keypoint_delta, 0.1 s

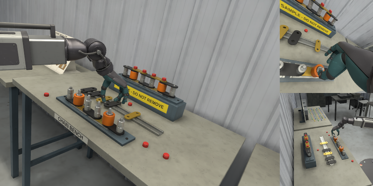R -45 330 760, -1 100 1, 88 0 48, 42, tips 15 10 122, 21 81 122, 4 55 116, -12 85 120, -28 85 105. Base. Camera 1311, 7 35 94, 98 -21 0

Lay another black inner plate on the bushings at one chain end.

R499509536500499516498499487t500499499i500501500m501485490r500497499l500500501 B500500500
